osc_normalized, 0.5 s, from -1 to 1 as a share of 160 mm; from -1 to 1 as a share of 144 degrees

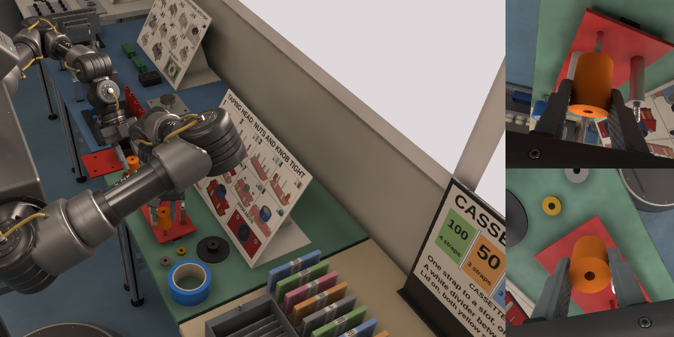R 395 -44 97, 0 0 -100, -94 34 0, 35. L 393 186 96, 11 -62 -78, 98 18 0, 34. Camera 105 -903 1064, 40 63 -66, 87 -49 6

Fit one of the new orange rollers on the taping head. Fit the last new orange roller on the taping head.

[-0.004, 0.002, -0.213, 0.000, -0.002, 0.000, 0.55, 0.003, 0.000, -0.207, 0.000, 0.001, -0.001, 1.00]
